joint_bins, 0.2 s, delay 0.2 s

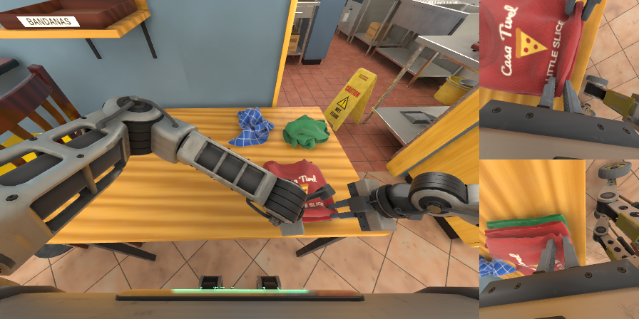R joints 76 92 -113 133 -109 42 -49, 280 -271 68, 19 35 -92, -98 0 -20, 16. L joints 77 -4 -110 108 -130 66 36, 274 -144 67, 22 -33 -92, -98 -8 -20, 16. Torso joints 451. Base. Head 0 52. Camera 115 0 517, 62 0 -79, 0 -100 0

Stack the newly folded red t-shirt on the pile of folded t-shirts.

128 129 128 129 128 128 128 55 128 128 128 130 128 129 129 56 128 128 128 128 128 128
